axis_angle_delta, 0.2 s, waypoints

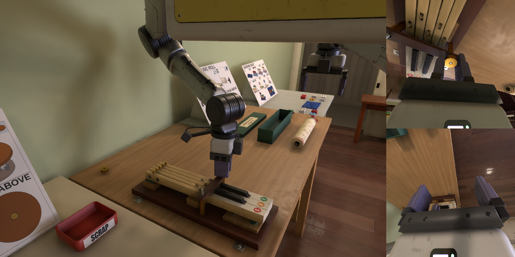R 517 24 270, 0 0 -100, 0 -100 0, 94. L 196 197 92, 0 0 -100, 97 26 0, 24. Camera -351 -65 455, 78 51 -37, 54 -84 -1

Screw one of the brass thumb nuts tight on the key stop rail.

right position: 0.0 0.0 0.0
left position: 0.0 0.0 0.1; gripper: 3.4
